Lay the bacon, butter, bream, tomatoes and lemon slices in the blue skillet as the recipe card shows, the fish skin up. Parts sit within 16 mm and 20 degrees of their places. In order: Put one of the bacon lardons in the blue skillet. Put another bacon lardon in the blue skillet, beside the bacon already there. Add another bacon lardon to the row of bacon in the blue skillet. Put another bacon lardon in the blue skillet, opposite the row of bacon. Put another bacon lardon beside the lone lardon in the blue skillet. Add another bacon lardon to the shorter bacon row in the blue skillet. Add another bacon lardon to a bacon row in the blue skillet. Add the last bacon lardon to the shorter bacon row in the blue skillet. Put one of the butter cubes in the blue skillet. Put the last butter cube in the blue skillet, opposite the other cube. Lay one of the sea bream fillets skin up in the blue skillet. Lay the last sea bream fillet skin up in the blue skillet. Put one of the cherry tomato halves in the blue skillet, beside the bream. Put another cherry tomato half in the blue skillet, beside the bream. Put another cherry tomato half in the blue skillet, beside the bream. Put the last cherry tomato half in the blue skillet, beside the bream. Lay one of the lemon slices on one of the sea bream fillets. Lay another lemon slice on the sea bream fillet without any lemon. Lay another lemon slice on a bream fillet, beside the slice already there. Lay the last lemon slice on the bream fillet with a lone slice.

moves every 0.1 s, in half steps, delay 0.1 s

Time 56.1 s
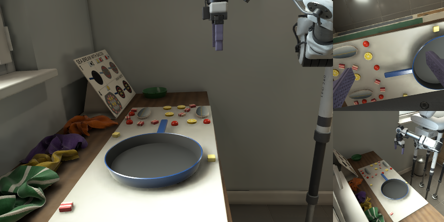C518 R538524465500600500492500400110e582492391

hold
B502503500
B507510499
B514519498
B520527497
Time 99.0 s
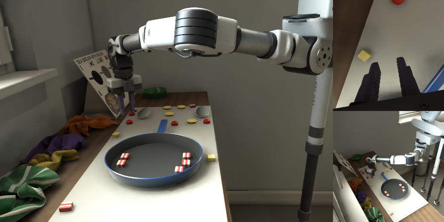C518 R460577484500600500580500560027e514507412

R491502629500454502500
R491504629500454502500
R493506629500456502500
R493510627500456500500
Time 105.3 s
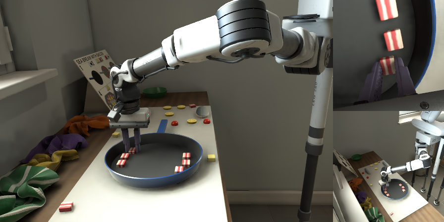C518 R469594435500600500400500509020e535507380

hold
R500502500500500498506
hold
R500502500500500500500
hold
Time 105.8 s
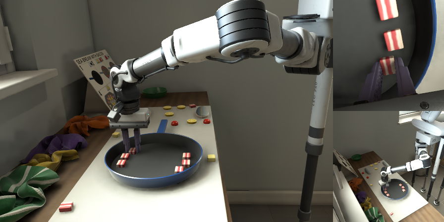C518 R469594435500600500400500509020e535507380

hold
hold
R500496502
R500476504
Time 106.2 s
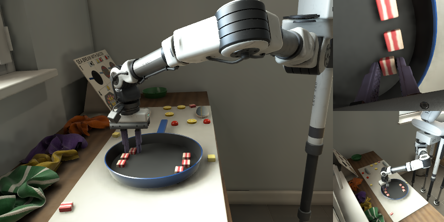C518 R469594435500600500400500509026e535507380

R505456512500502500500
R519446536500512500500
R534450569500524500500
R549460598500532500500e482488524
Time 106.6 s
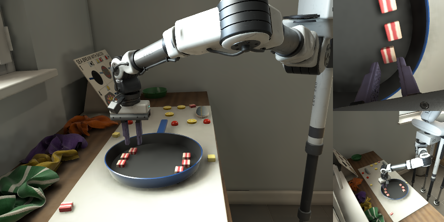C518 R472585440500600500401500515026e535501382

R556468614500534500500e470512527
R561478619500536498500e461514538
R561482621500536498500e456500552
R561488623500536500500e455494562
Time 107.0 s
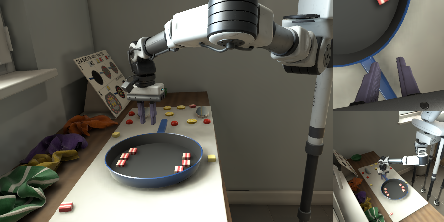C518 R483579463500600500408500539026e528502389

R563490621500536500500
R561494621500536500500
R557494622500536500500
R559498621502536500500
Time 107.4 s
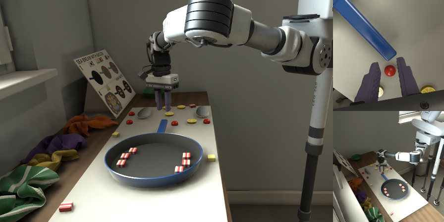C518 R496577489500600499421500561026e518501406

R561500621502536500500
R561502621502536500500
R559504621500536500500
R559508619500536500500
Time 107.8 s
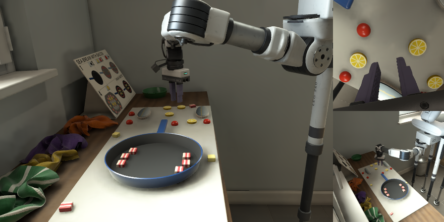C518 R508577514500600500440500580026e511502428

R558512617500534500500e484524616
R551514606502530500500
R544516589502528500500
R532520563502520500500
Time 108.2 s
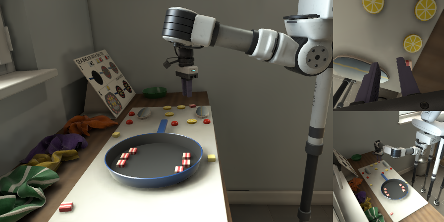C518 R520580537500600499460500592026e509507451

R520522540500514500500
R510516519
hold
hold
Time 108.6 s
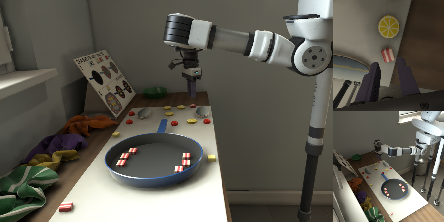C518 R523584544500600499468501595026e510509457

R500498500
hold
hold
R500514498500498500511
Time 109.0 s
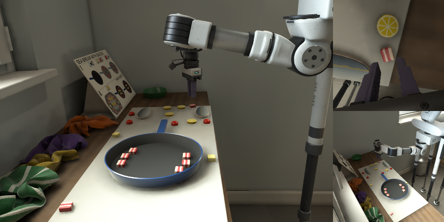C518 R524583544500600500468500595026e510509457

R502530498500496500500
R502544498500494500500
R500548500500494500500
R500542500
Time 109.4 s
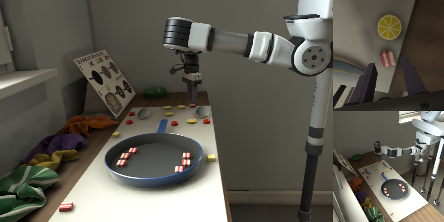C518 R524591544500600499465501594037e509512457

R500530500
R500514500
hold
hold
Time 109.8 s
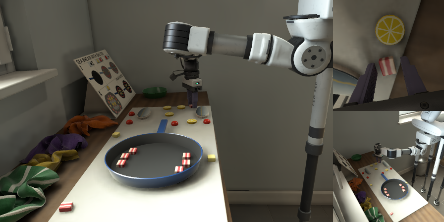C518 R524595544500600499464500593037e509514458

R500500500500500500481
hold
hold
hold
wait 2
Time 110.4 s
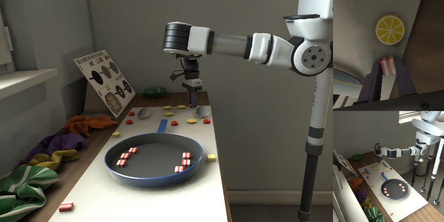C518 R524595544500600499464500593021e509514458

R500498498
R497482494500498500500
R497462486500496500500
R495452460500488500500
R490452431502478500500
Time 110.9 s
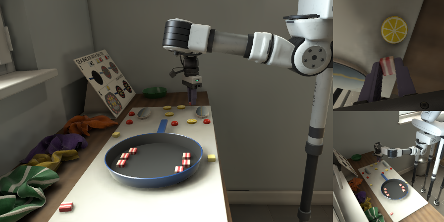C518 R523589540500600500461500592021e509510454

R483460401500470500500
R480466383500468500500
R481476375500466500500
R481482373500464498500e527478371
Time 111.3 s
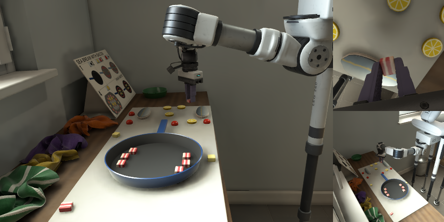C518 R519582518499600501441499581021e511502430

R479486373498464498500e535484374
R477490374498466498500
R479492375498466500500
R481494375500466500500e560510380
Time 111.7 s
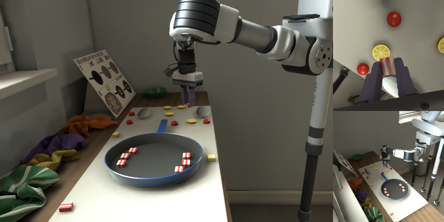C518 R515579492500600500423500563021e520499404

R481496375500466500500e566530378
R479500373500464498500e576524385
R479500373498464500500e586506402
R481500373498466500500
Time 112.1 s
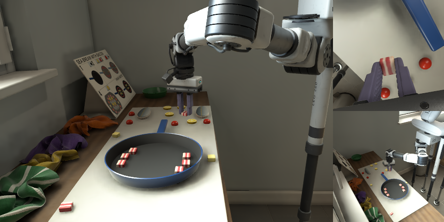C518 R511579466500600500409500542021e536503380

R481504375498466500500
R481508379500466500500
R485514393500470500500
R486516409498476500500
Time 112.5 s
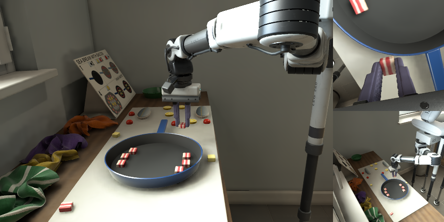C518 R507580441500600501402500520021e555503366

R488520435498482498500
R493520461498488500500
R496514482500494500500
hold
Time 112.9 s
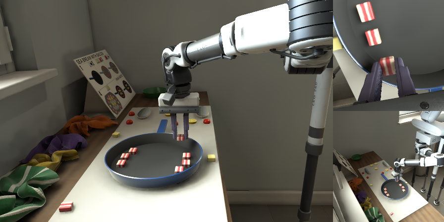C518 R506584431500600500401500510021e561505363

hold
hold
hold
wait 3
R500522500
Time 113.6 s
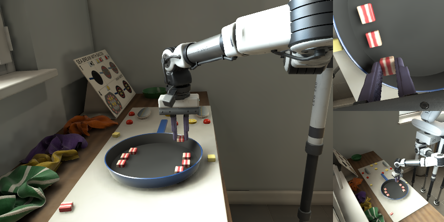C518 R506584431500600500401500510021e561505363

R500542498
R502550498
R500542498
R500526500
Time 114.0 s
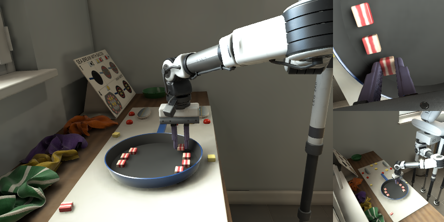C518 R506593431500600500401500510021e559509362

hold
hold
R500500500500500500506
hold
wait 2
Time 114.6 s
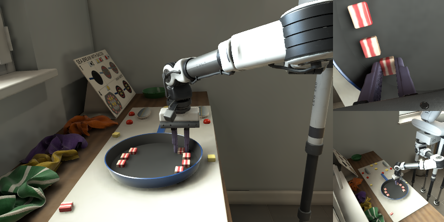C518 R506594431500600500401500510027e559509362

R500498500
R498480500
R493458495500502500500e510486499
R474444476500516500500e514486497
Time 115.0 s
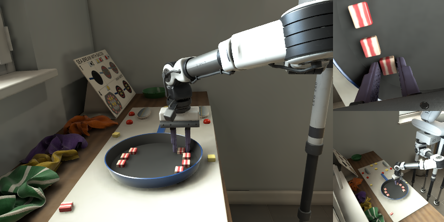C518 R506591431500600500401500510027e560508362

R448444454500532500500
R424454436500544500500
R411466425500550500500
R404476418500554500500
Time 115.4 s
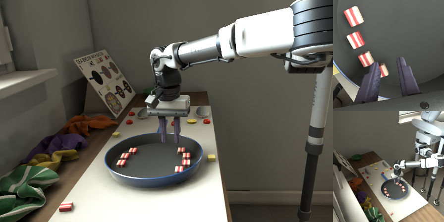C518 R494581421500600500406500533027e560507362

R400482414500554500500
R400488414498554502500
R400492414498554502500
R402498414498554502500
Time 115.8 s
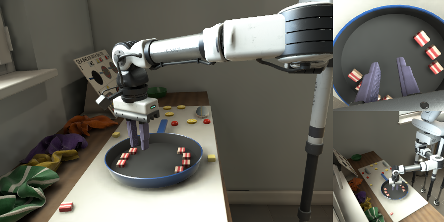C518 R474577403500600500425500567027e553511364

R402502412500554500500
R402508414500554500500
R404514416498552502500
R415518427498546502500
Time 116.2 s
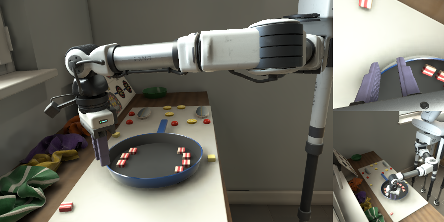C518 R453578386501600501456500590027e540517372

R430520438498540502500
R450524456498530502500
R467524471496522502500
R483518485
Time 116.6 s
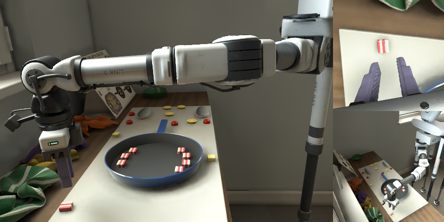C518 R441582374501600501480499598027e530522381

R494506497498504502500
hold
R500498500
hold
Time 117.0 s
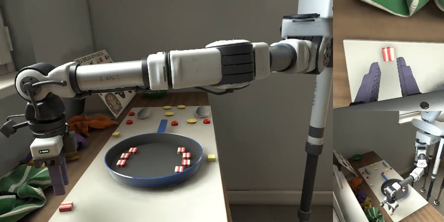C518 R439583373500600500483500599027e530523381

hold
R500516500500504500510
R502532502500510500500
R502546502500512500500
R500548502500510500500
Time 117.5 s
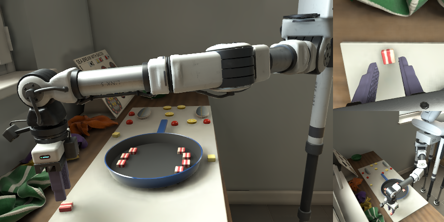C518 R440589373500600500489500599037e530525381

R500542500
R500530500
R500516500
hold
